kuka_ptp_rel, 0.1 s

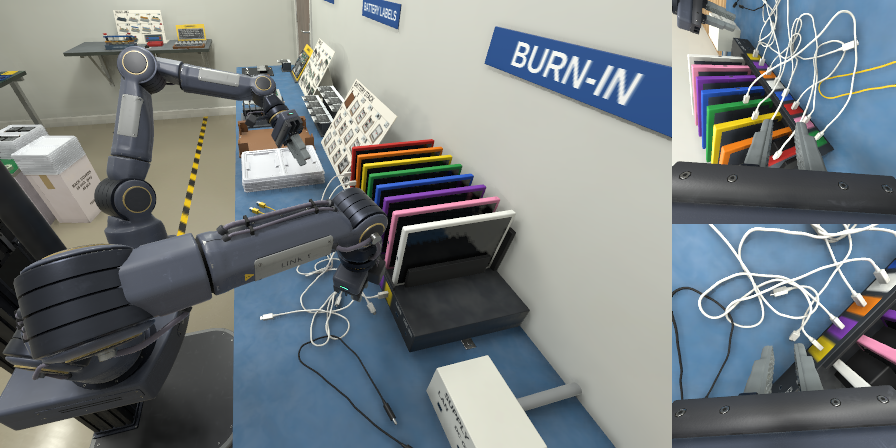R joints 19 37 36 71 -34 74 58, 580 -219 113, 14 17 -98, 64 74 22, 22. L joints 45 23 49 88 13 55 15, 538 188 199, 36 -70 -61, -28 55 -79, 24. Torso joints 400. Base. Camera 432 -585 607, 20 74 -64, 97 -24 1

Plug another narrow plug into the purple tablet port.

R: PTP_REL {A1 0.14, A2 -0.09, A3 -0.66, A4 0.71, A5 0.61, A6 -1.76, A7 3.03}
